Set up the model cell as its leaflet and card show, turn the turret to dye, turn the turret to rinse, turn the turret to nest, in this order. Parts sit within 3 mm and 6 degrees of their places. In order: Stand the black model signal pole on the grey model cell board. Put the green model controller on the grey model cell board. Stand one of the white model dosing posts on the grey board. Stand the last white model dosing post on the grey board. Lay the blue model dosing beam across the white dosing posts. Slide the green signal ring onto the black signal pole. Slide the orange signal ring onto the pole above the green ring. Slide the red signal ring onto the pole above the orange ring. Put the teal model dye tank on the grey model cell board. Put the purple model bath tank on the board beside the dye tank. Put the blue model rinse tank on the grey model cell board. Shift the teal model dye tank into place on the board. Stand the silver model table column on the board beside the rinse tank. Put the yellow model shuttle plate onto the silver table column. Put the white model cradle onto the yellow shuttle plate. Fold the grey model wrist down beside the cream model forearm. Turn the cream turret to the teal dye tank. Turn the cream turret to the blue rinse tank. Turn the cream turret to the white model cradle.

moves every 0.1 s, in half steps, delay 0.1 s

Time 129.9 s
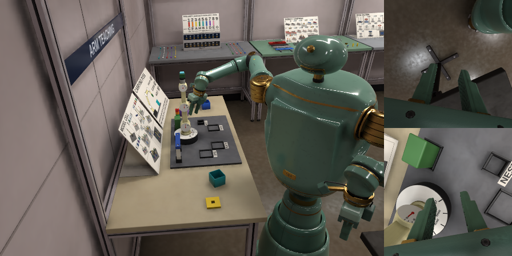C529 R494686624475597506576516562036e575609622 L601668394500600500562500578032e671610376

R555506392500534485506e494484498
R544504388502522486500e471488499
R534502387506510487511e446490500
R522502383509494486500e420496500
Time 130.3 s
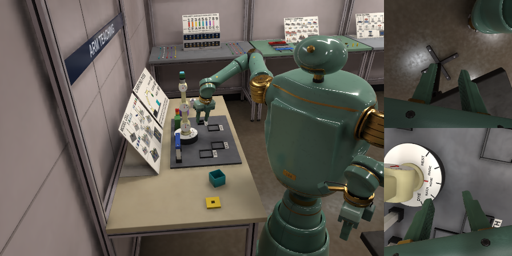C529 R505686600485598512590508544052e575605621 L601668394500600500563500578032e671610376

R513500380509482484510e398504497
R502500381509468484500
R494500381509458486511
R487500383505448485500
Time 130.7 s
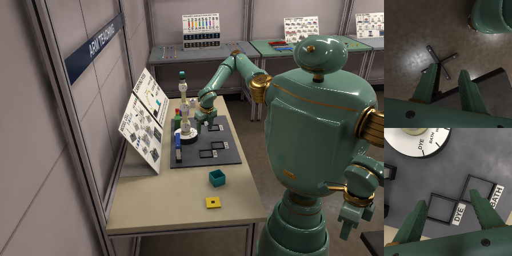C529 R507686575493598518581495559073e554605620 L601668394500600500563500578032e671610376

R485500382504438482511
R486504384501432484500
R491508388498432485508
R500512393494432486500
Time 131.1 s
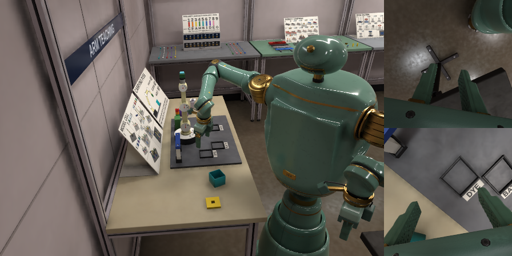C529 R503687549497598518544485589092e526613609 L601668394500600500563500578032e671610376

R510518396492432487500
R522528396488432490500
R536534398486434491500
R548538406485442493500e458536434
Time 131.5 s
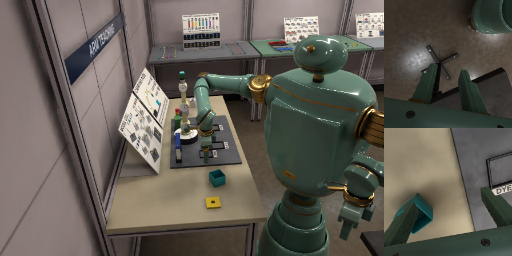C529 R507692526498599511493489599092e509623593 L601668394500600500563500578032e671610376

R552538416485450495505
R543530438486466498500
R530520465490480499496
R515510486
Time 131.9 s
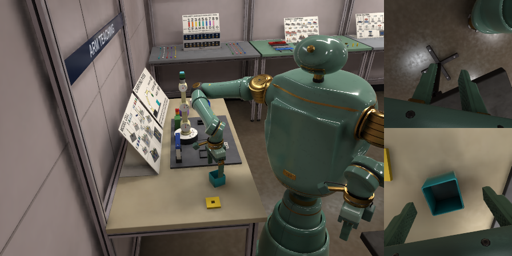C529 R516699510500600502461498592097e502631579 L601668393500600500563500578032e671610376

R505502497498498499500
hold
hold
R500500500
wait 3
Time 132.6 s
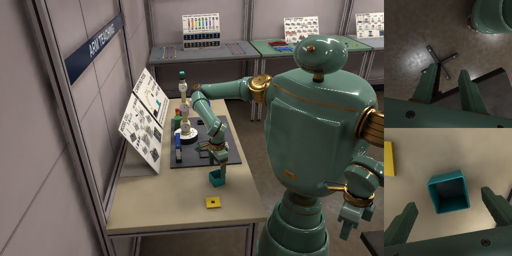C529 R518700509500600500459500591094e501633578 L601668394500600500562500578032e671610376

hold
hold
R501498503
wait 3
R501506503
R503514503
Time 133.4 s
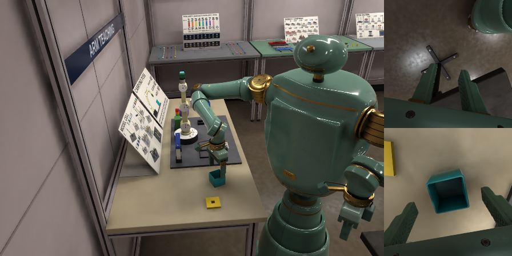C529 R518700509500600500459500591094e501632578 L601668394500600500563500578032e671610376

R503526505
R503536505
R501542503500502500500
R502540501
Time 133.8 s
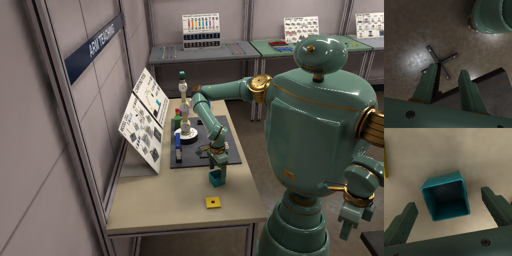C529 R518707510500600500459500591094e502635578 L601668394500600500563500578032e671610376

R500526500
R500514500
hold
hold
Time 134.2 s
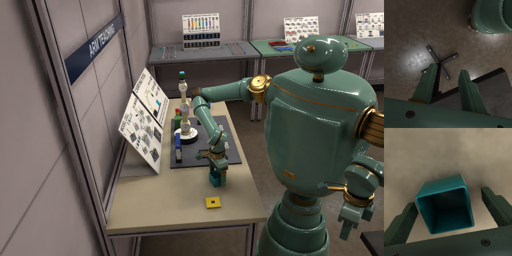C529 R518712510500600500460500591094e502637578 L601668394500600500563500578032e671610376

R500500500498500499460
R500500500500500500460
R500498500500500500460
R500498500500500500488
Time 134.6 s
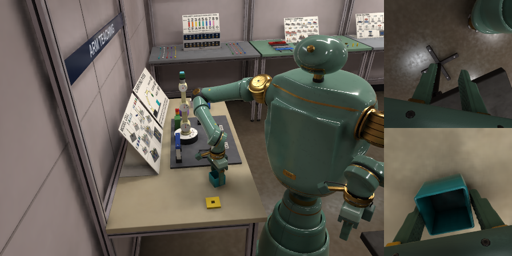C529 R518712510500600500460500591058e503638578 L601668394500600500562500578032e671610376

hold
hold
R502490494
R502482486500500500490
R500476460500498500500
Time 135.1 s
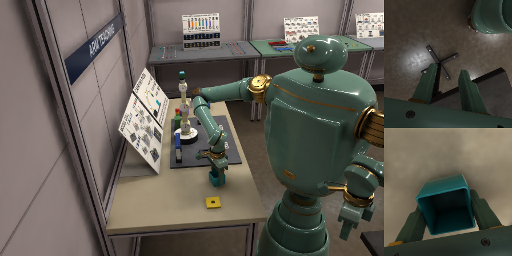C529 R518711509500600500460500591057e502637577 L601668394500600500563500578032e671610376

R499472430
R501474404500498500500
R502480387
R502484381500498500500
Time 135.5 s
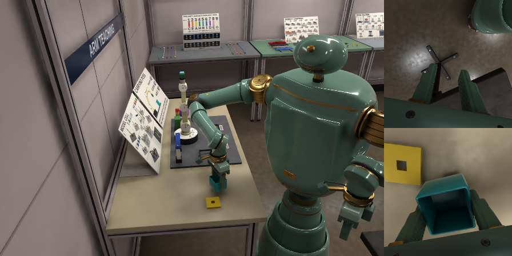C529 R518706492500600500458500591057e498640564 L601668394500600500562500578032e671610376

R501484379498496499500
R501484379
R500486380497498501500
R503486385497498501500
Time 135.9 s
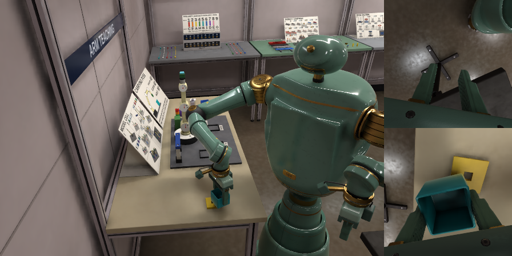C529 R518703466501600501457500590057e496642537 L601668394500600500563500578032e671610376

R502486394497498501500
R500490420
R499494451497498501500
R498498479
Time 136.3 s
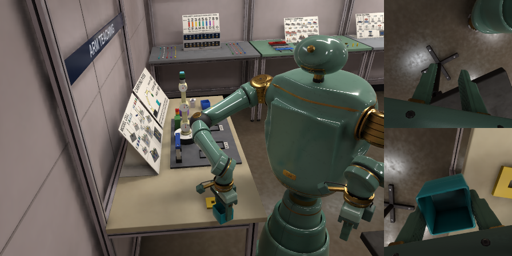C529 R518701445500600500455500590057e501640516 L601668393500600500563500578032e671610376

hold
R500500500500500500500
hold
hold
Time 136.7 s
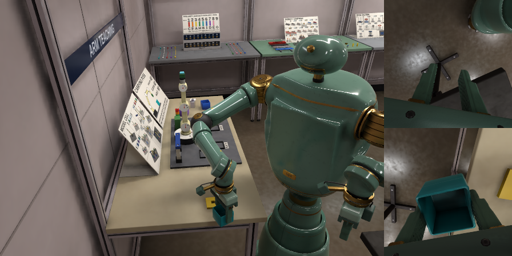C529 R518701444500600500455500589057e502640514 L601668394500600500563500578032e671610376

hold
B498497497
B494491490
B489483483
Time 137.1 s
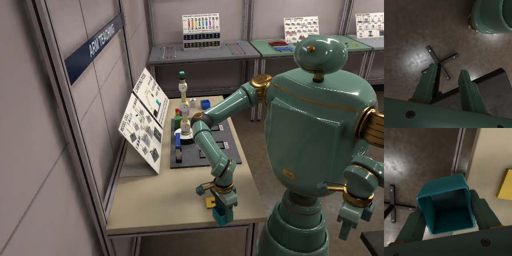C529 R518701445500600500456500590057e502640515 L600669394500600500563500578032e671610376

B485477477
B481471471
B477467466
B474463461
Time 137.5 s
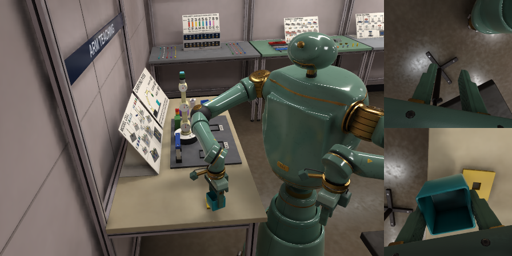C529 R512701466500600500463500593057e502640534 L591668409500600500569500572032e661610385

B472460458
B471457456
B470456455
B470457456
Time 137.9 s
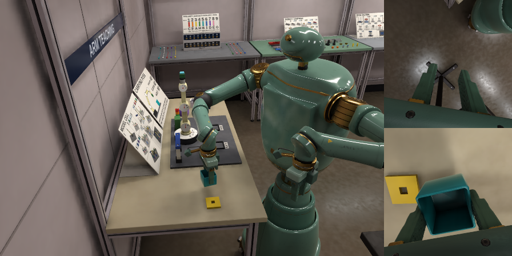C529 R507701502500600500475500597057e505640570 L577668436500600500578500563032e644610401

B471458457
B473461459
B475464463
B479468468
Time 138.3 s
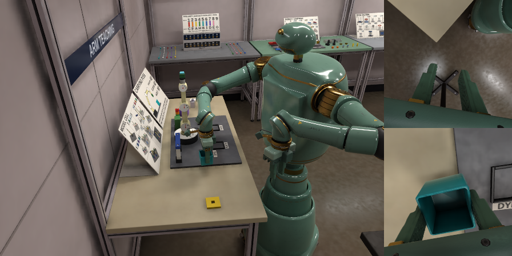C529 R507701538500600500488500599057e514640606 L568668463500600500585500553032e630610421

B482474473
B486480479
B491486486
B496493493
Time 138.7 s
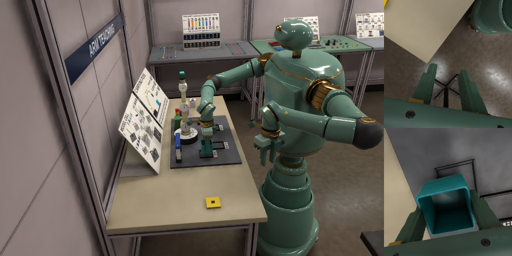C529 R509701559500600500495500600057e522640629 L564668480500600500589500546032e622610434

hold
hold
hold
hold
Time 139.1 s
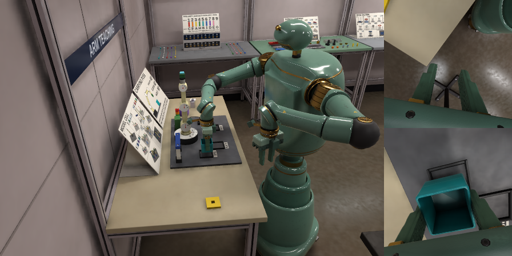C529 R509701561500600500496500600057e523640632 L564668481500600500589500545032e620610436

hold
hold
hold
hold
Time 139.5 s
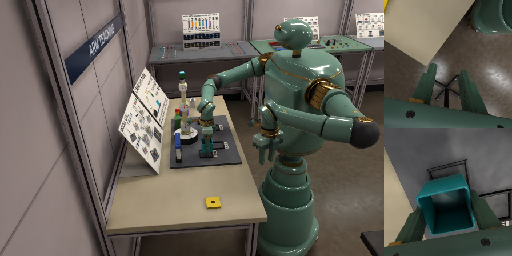C529 R509701561500600500496500600057e523640632 L564668481500600500589500545032e620610436

hold
R496500505
R493500510501498498500
R492508512
R492516512
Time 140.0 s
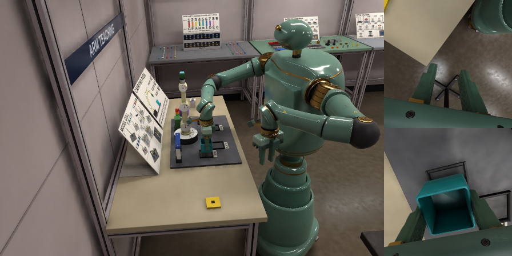C529 R508701562500600500495500600057e523640632 L564668481500600500589500545032e620610436

R496522507
R499524502
R502522501
R500516500
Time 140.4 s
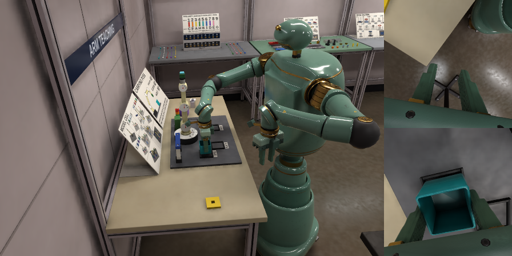C529 R507705564501600500495500600057e524642633 L564668481500600500589500545032e620610436

R500510500
R502506501
R502506501499500497500
hold
